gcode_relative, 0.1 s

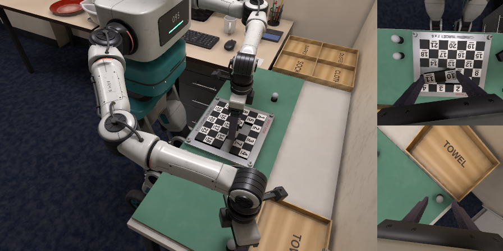R 562 -467 74, 0 0 -100, 57 -82 0, 76. L 424 -88 89, 0 1 -100, -17 99 1, 100. Base. Camera 586 -760 788, -32 62 -72, 89 45 -1

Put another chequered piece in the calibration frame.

T2 G91 G1 X-0.5 Y-6.4 Z-4.8 A-0.1 B0.0 C-2.8 S94.4
